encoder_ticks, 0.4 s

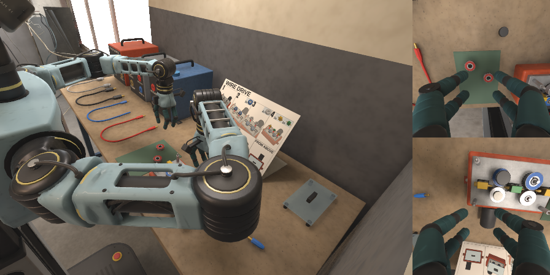R joints 104 54 -100 115 -85 89 144, 437 -201 988, 4 -4 -100, -11 99 -4, 40, tips 19 -28 131, 19 28 131, -19 28 131, -19 -28 131. L joints 88 34 -84 96 -88 95 -31, 474 107 978, -5 -3 -100, -4 -100 3, 40, tips 19 28 131, 19 -28 131, -19 -28 131, -19 28 131. Torso joints 687. Base. Camera 92 -562 1456, 55 60 -58, 76 -65 6
3235,2667,912,3360,1081,3056,3686,40,19,-28,131,19,28,131,-19,28,131,-19,-28,131,3055,2435,1093,3136,1052,3131,1699,40,19,28,131,19,-28,131,-19,-28,131,-19,28,131,687,0,0,2048

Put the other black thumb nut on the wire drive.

3233,2736,916,3295,1082,3075,3571,40,19,-28,131,19,29,131,-19,28,131,-19,-28,131,3038,2374,1086,3049,1043,3106,1896,40,19,28,131,19,-28,131,-19,-28,131,-19,28,131,687,0,0,2048
